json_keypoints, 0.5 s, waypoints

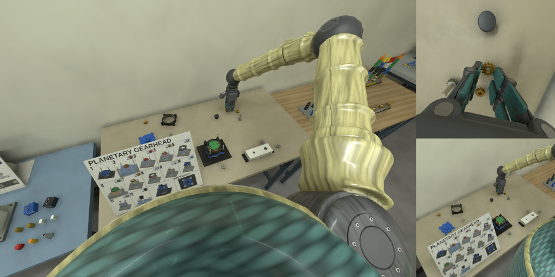R 814 -457 59, 1 -1 -100, 98 -19 1, 26. Base. Head -21 53. Camera 119 -28 788, 55 -22 -80, -37 -93 0
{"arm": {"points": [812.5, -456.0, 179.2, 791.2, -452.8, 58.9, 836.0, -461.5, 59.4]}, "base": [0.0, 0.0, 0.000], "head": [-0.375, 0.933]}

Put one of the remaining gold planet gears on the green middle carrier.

{"arm": {"points": [670.0, -354.1, 242.2, 659.4, -354.0, 122.3, 679.4, -355.7, 122.2]}}
